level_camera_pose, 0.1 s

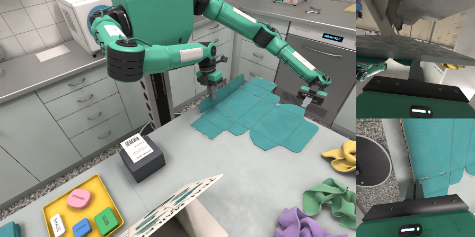R 102 571 737, 14 97 -18, 65 -23 -72, 3. L 510 643 701, -68 6 -73, 74 0 -68, 0. Camera 625, -7 68 73, 100 10 0
R526643434514597482565477428003 L627661425432506427574500432000

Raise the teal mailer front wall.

R526643434515597482565476428018
